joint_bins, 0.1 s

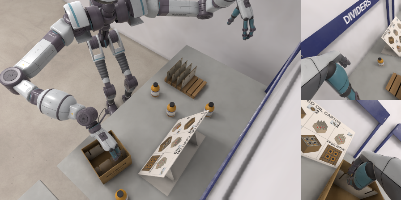R joints 109 61 -85 103 41 -42 52, 865 -295 110, 33 5 -94, 93 17 33, 0, tips 22 48 152, 33 67 154, 9 68 154. L joints 90 70 -9 100 73 -106 13, 633 576 439, 0 0 -100, -100 0 0, 119, tips 21 14 152, 30 -130 154, 6 -130 154. Torso joints 374. Base. Camera 1317 -330 1213, -51 27 -82, 46 89 1

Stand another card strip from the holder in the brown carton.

127 128 128 128 127 128 128 0 128 128 128 128 128 128 128 128 128 128 128 128 128 128 128 128 255 128 128 128 128 128 128 128 128 128 128 128 128 128
